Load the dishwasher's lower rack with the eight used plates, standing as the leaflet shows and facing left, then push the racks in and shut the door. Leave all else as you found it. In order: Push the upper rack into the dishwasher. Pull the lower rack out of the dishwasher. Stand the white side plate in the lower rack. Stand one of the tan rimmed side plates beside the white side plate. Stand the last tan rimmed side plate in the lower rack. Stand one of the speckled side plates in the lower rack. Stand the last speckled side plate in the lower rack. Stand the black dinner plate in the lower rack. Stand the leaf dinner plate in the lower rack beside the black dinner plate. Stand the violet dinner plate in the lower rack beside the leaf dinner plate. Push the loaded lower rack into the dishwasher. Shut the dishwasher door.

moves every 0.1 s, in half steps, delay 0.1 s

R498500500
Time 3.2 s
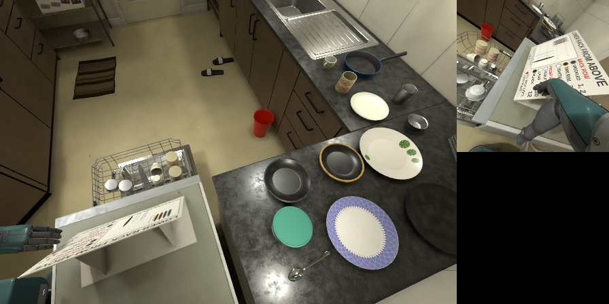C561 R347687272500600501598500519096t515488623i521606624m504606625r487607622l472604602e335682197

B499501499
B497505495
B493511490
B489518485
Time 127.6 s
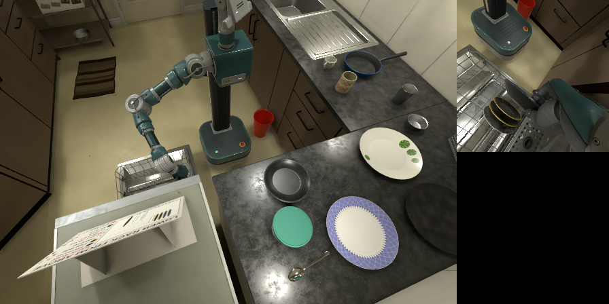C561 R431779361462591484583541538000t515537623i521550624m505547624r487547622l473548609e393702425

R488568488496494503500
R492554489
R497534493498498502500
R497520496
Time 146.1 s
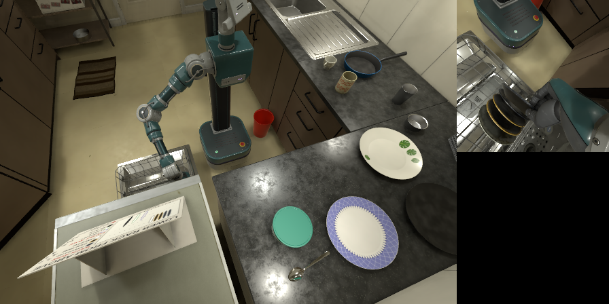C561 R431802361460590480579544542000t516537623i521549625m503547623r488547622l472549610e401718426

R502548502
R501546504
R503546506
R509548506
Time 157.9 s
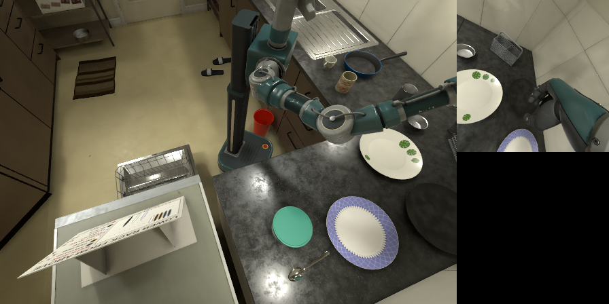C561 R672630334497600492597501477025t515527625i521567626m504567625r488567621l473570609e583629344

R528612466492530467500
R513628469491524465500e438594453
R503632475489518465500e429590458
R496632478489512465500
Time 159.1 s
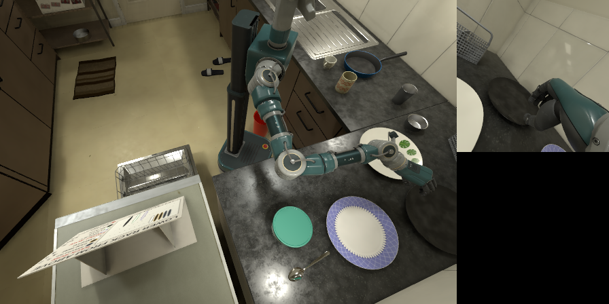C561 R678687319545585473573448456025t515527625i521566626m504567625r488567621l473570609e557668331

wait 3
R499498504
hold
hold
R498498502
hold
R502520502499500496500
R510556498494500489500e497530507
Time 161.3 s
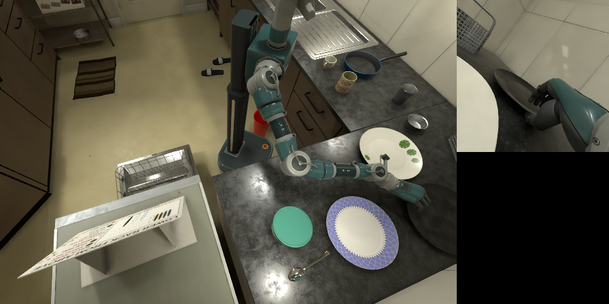C561 R694712310556576468565435461021t515530624i521566626m504567625r488567621l473569609e567684339

R505504495i500494500m500495500r500496500l500495500
R502500498i500494500m500495500r500496500l500495500
R502498498i500494500m500495500r500496500l500495500
R502498500i500494500m500495500r500496500l500495500
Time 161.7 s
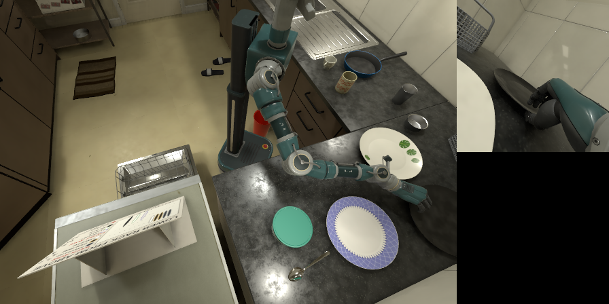C561 R695712309556576468565435461013t516531624i521559626m504560625r488562621l473563609e569684340

R502496500i500493499m500495500r500496500l500495500
R502494500m500495500r500496500l500495500
R502494500t499498500m500495500r500496500l500495500
R500492502t499505499m500499499r500494500l500493500
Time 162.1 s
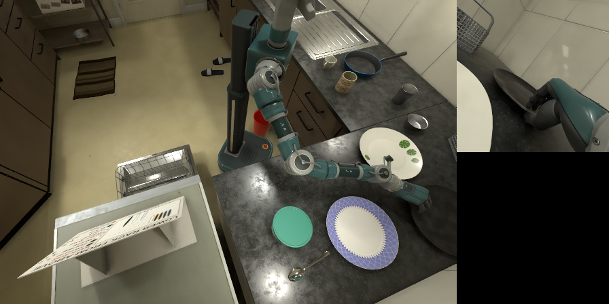C561 R696712309556576468566436461009t516528625i521551625m504554625r488557621l473557609e570683340

R498490502t501519495i499493497m500498498r500492500
R498488502t503533487i499485493m500495496
R498484502t505539480i498479489m501491495
R498476502t505535481i499478488r502493496
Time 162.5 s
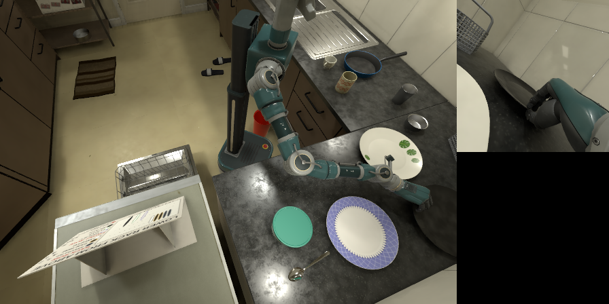C561 R696710309556576468565435461001t515535623i518550625m504552624r487551622l473551609e570683340

R498456502506502509500t505535481i500476487m501490495r502492496l500498500e505454485
R498430502512502520500i498476487e514416479
R498404502518500529500r501494497
R497392505520500533500i497477488r501494497
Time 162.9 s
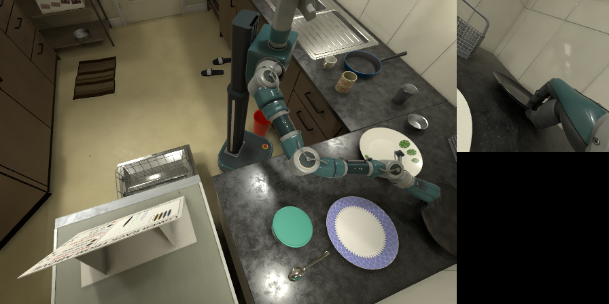C561 R696700308549582471570443457000t516536623i521550625m505550623r488550622l473549609e571674337

R493386507518500531500
R491382508515498524500
R487380507511498516500
R483380509506500509500t503534482i497476487m500493497
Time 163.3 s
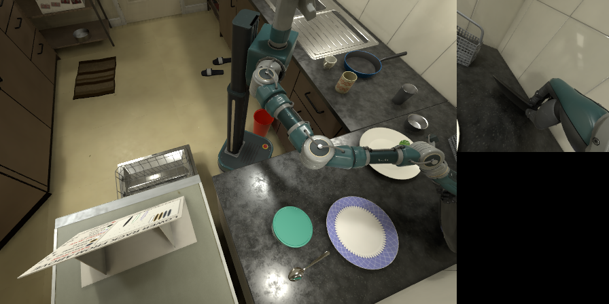C561 R694674309531593483580464452000t516537622i521550625m505549623r488549621l473549609e577652337

R482384512506500509500e518438511
R486386511509500515500i497474485m500493496l501498499e533430526
R492396510512500520500e553428543
R496414509512500522500t502531483m500492495e563432555
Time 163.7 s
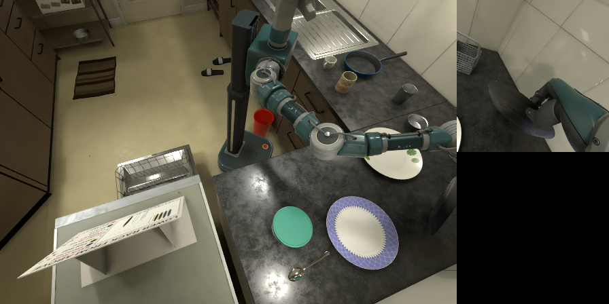C561 R690653310523596488583474450000t517539622i521551626m505549624r488548621l473548609e580642339

R497428507512500522500
R495450507509500517500
R495474507503500507500
hold
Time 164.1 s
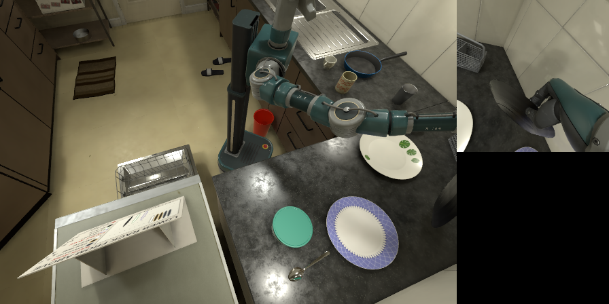C561 R690640312510599496586490449000t517539622i521551626m506549624r488548620l473548609e592628352

hold
R496498503t501531484i497472484l502499500
R495494507
R490492510500498500500
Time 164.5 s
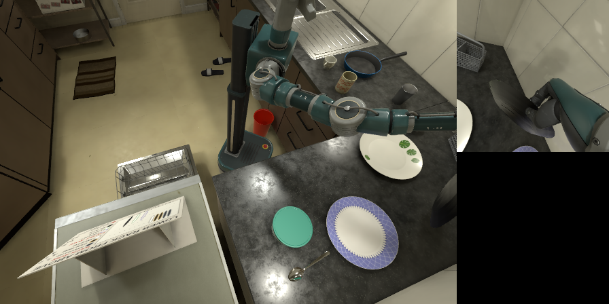C561 R690641311509599496585490449000t517539622i521551626m506549624r488548620l473548609e593627352

R482490514500496502500
R475486519498492502500
R464478527499486504500
R450472536499478504500
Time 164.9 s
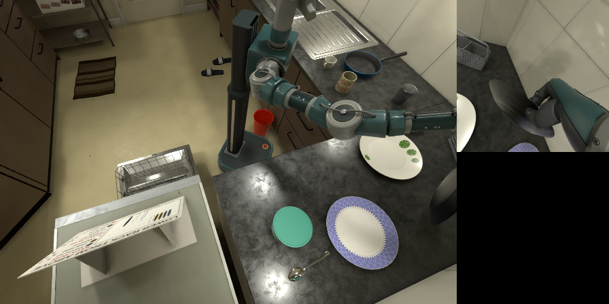C561 R686639314508600496588491453000t517538622i521551626m506549624r488548620l474548609e590628349

R432466549499472506500
R412464561500466508500t500530484r500497499e435502459
R395464571498460511500e427502459
R381470571498456513500e423508459
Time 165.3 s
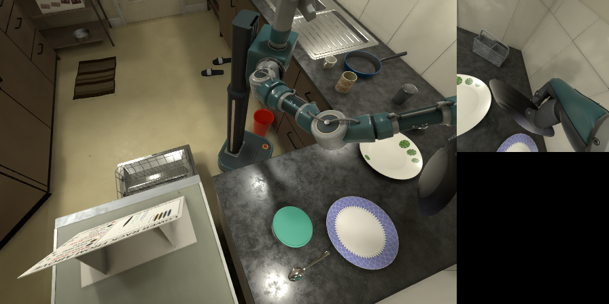C561 R670632324504600496596495473000t517538622i521551626m506549624r488548621l474548609e578629341

R375480570498454513500e422514462
R376494568498456511500e423522468
R377506562498458511500e421526472
R376514554498458511500e420528476
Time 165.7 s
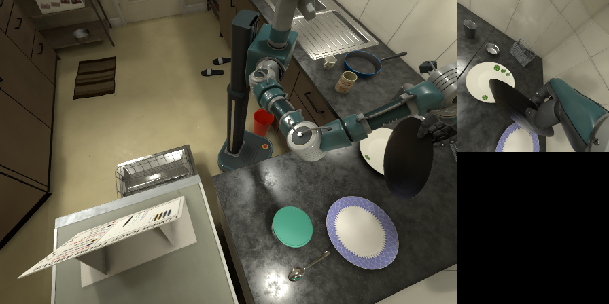C561 R644630337499600493600502504000t517538622i521551626m506549624r488548621l474548609e561632332

R383520540498462511500t499530485i497472483r501496498l502499499e419528481
R398528529498468509500
R418530519498474509500
R437528512499480506500
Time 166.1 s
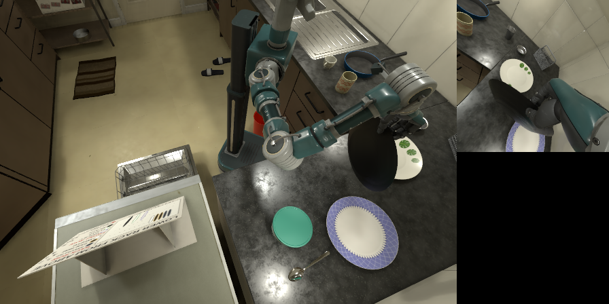C561 R621635344495599489595508529000t517538622i521550625m506549624r488548621l475547609e544637328

R454520507499486504500l500500499
R471512506500492502500
R483504505500496502500
Rl500501500
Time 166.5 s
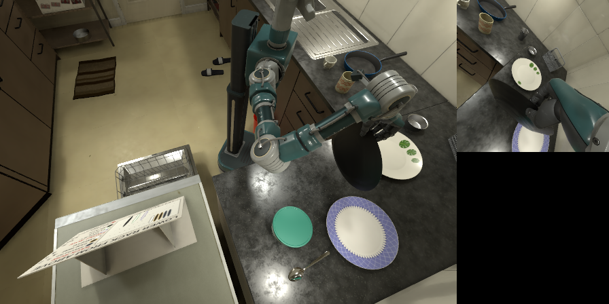C561 R612639345493599488592511537000t517538622i521550625m506549624r488548621l474548608e535641327

Rt499530485l499502501
hold
hold
B499500497
B495500490
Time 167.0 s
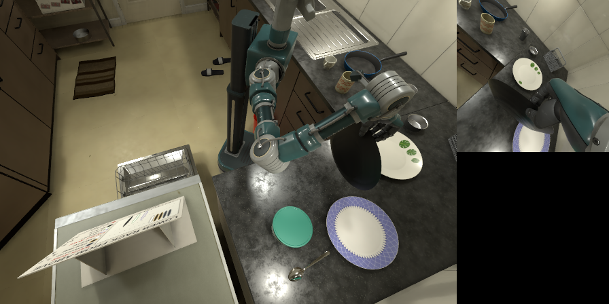C561 R612640345493599488592511538000t517538622i521550625m506549624r488548621l473549609e535641327

B490499480
B484499469
B478499459
B474499449
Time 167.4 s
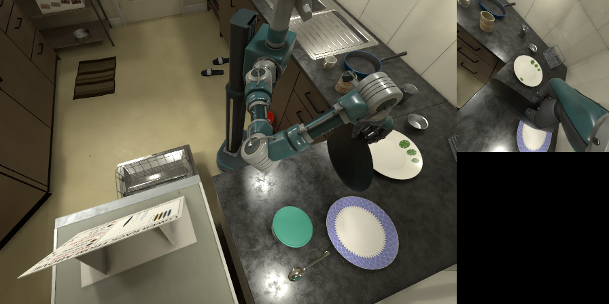C561 R603640343492599489594511533000t516538622i521550625m506549624r488548621l473549609e524641329

B470499441
B467499434
B463499428
B461499424
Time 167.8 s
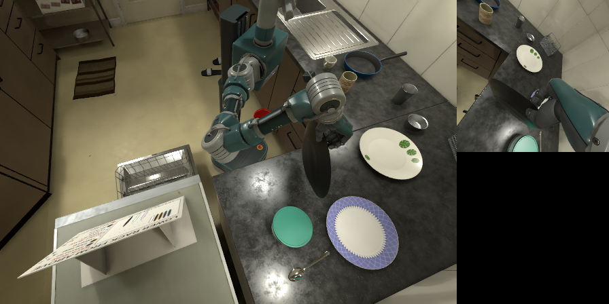C561 R572640339490599490598511517000t516538622i521550625m506549624r488548621l473549609e492641339

B460499420
B459499418
B459500418
Rt499529486 B459500420
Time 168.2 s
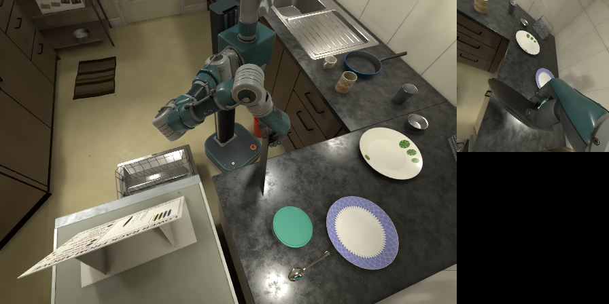C561 R528640342488599493599511494000t516538622i521550625m506549624r488548621l473549609e451641360

B460500422
B462499426
B466499431
B469499438
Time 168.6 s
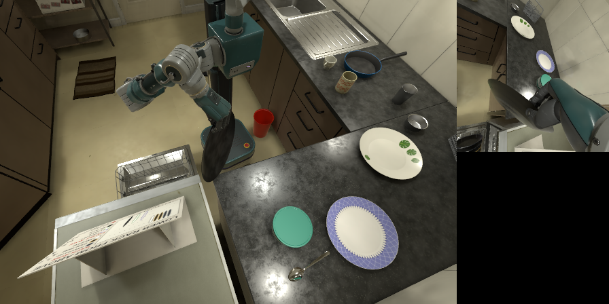C561 R488640356487599496595511471000t516537623i521550625m506549624r488548621l473549609e417641390

B473499446
B477499455
B482499465
B487499475
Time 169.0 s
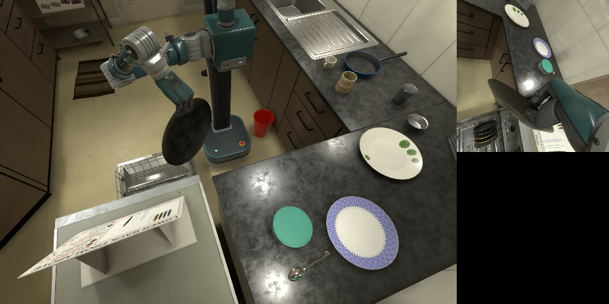C561 R461640370486599498589511456000t516537623i521550625m506549624r488548621l473549609e397641416

B493499485
hold
hold
hold
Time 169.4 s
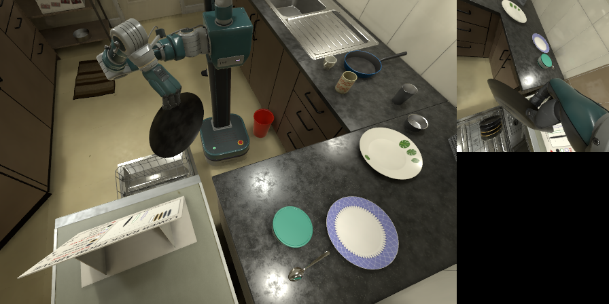C561 R453640376486599498587511451000t516537623i521550625m506549624r488548621l473549609e392641425

hold
hold
hold
hold
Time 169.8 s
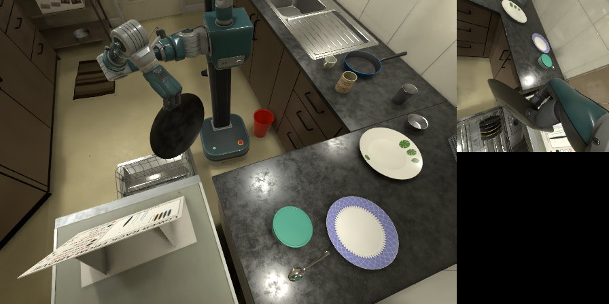C561 R454640375486599498587511451000t516537623i521550625m506549624r488548621l473549609e392641425

hold
R503498504
R503504504e498508502
R501512504i497472483e498518502
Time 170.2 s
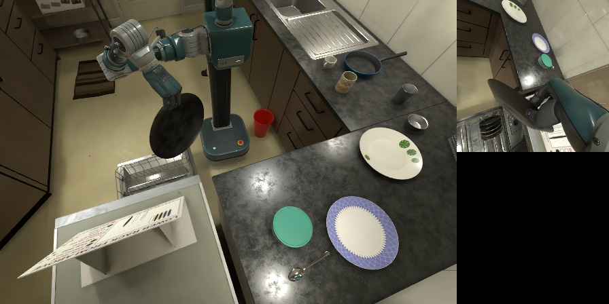C561 R454640376486599498587511451000t516537623i521550625m506549624r488548621l473549609e392642425

R500522502e500528500
R502530502e500536500
R503540504e500544500
R503546504e498550502
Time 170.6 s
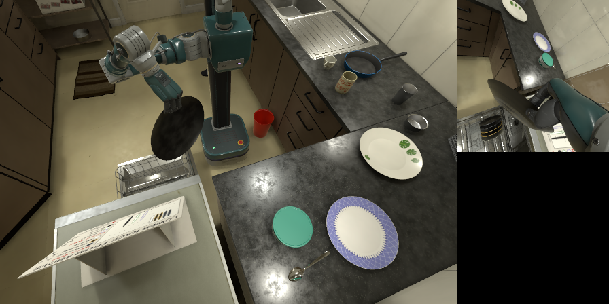C561 R453645375486599498587511451000t516537623i521550625m506549624r488548621l473549609e392647425

R503554504e495552505
R501552504e495548507
R501544504e498544502
R503538504e500544500
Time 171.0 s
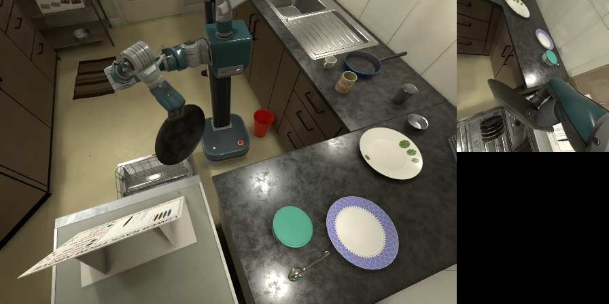C561 R453656376486599499587511451000t516537623i521550625m506549624r488548621l473549609e391657426

R504540501e500544500
R502542502e498544502
R501538504e498544502
R501538504e500546500
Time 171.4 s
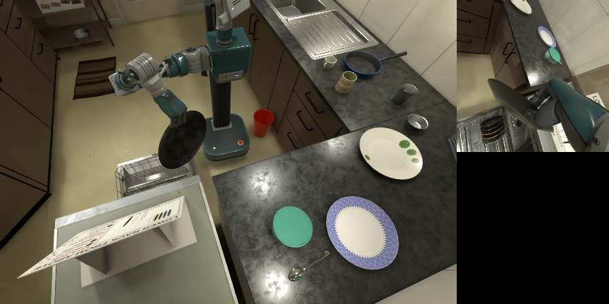C561 R454666375486599499587511451000t516537623i521550625m506549624r488548621l473549609e391666426

R503542504e500546500
R502544502e498546502
R502544502e498546502
R503542504e500548500
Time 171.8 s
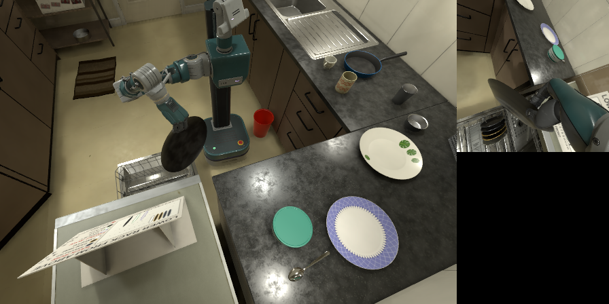C561 R453675376486599498587511451000t516537623i521550625m506549624r488548621l473549609e391676426

R503542504e500548500
R502544502e500546500
R500542502e498546502
R501542504e498546502
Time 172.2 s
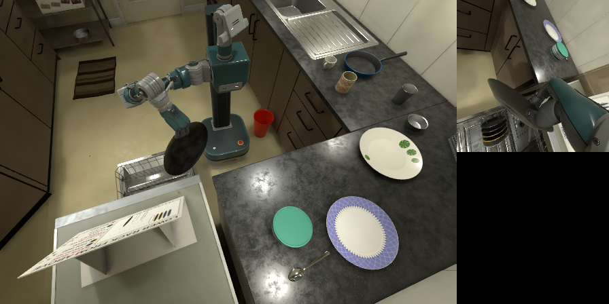C561 R454685376486599498587511451000t516537623i521550625m506549624r488548621l473549609e391686426

R501542504e498548502
R502542502m499492495r501495497e500548500
R502542502e500546500
R503540504e500546500
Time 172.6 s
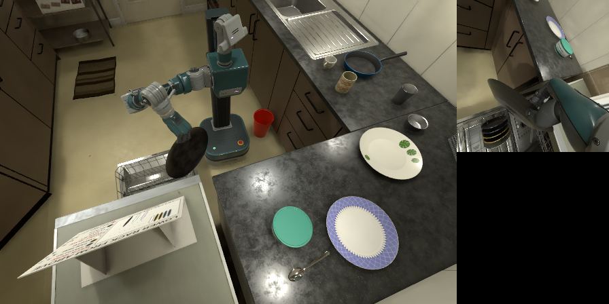C561 R453695376486599498587511451000t516537623i521550625m505549624r488548621l473549609e391695426

R501536504m501494496e500544500
R500528502m501495497e504538497
R502518502e502528498
R502508502m500494496
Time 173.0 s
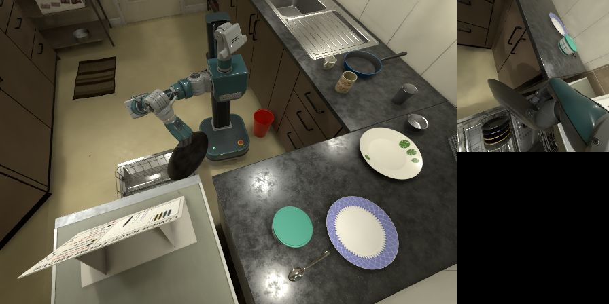C561 R453703376486599498587511451000t516537623i521550625m504549623r489548621l473549609e391704425

hold
hold
hold
Rm501495497
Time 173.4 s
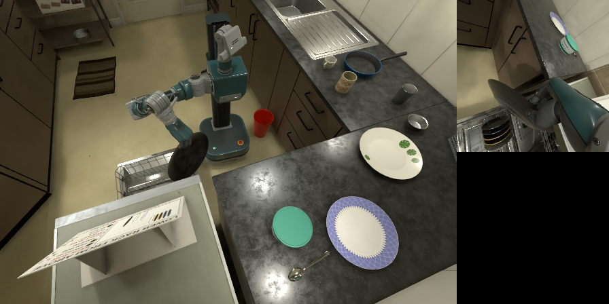C561 R453704376486599498587511451000t516537623i521550625m503549623r489548621l473549609e392706425

hold
R499500506
R494504511500498502500
R485510519500494502500
R475518529500488502500
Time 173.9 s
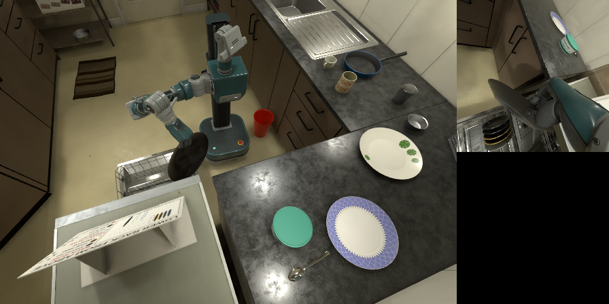C561 R452705377486599499587512452000t516537623i521550625m503549623r489548621l473549609e390707427

R461526540501484504500
R448536546501482506500
R432548547501478508500
R417558546500474510500
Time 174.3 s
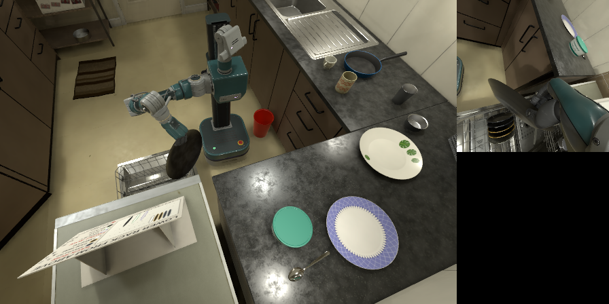C561 R444711383483599497591514461000t516537623i521550625m503549623r489548621l473549609e385710435

R405562538500472512500
R400560529500472512500
R397556517500474512500
R396552509500474512500e487510559
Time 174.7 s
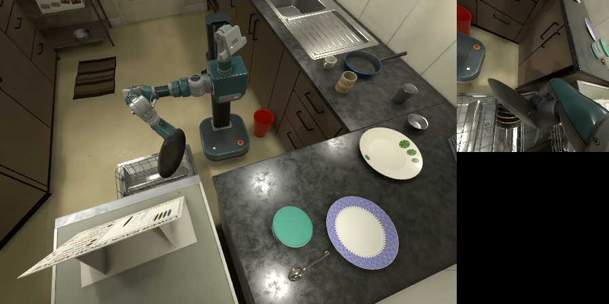C561 R424724391477597494595522480000t516537623i521550625m503549623r489549621l473549609e377713454

R395548503499474514500e492508544
R392544500499476514500e494506536
R391540494499476514500
R390540490497474515500
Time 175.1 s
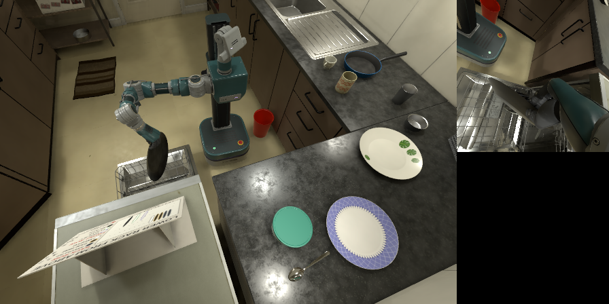C561 R401735391470595488595530497000t516537623i521549625m503549623r488549621l473549609e375715465

R390540486497474515500
R393540483497474515500
R393544483499474514500
R387550485499476516500
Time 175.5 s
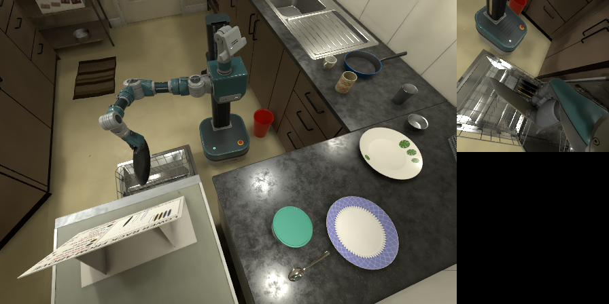C561 R377744388464591481591539514000t516537623i521549625m503549623r488549621l473549609e375714466

R387558485501476516500
R393566485501478516500t500531485m501494497r500496498
R408570489503482516500
R428568495505486513500
